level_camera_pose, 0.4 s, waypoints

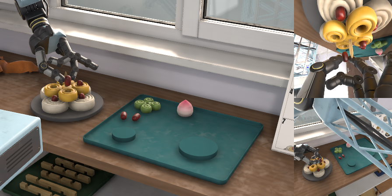R -250 591 1422, 46 65 -60, 83 -8 55, 14, tips 0 -12 176, 30 125 156, 0 25 180, -30 -25 119. Camera 716, 1 42 91, 100 -2 0
R438648605546565440583492555014t500500500i500500500m500500500r500500500

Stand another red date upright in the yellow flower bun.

R437650605546566440583492555000t500505498m500494499
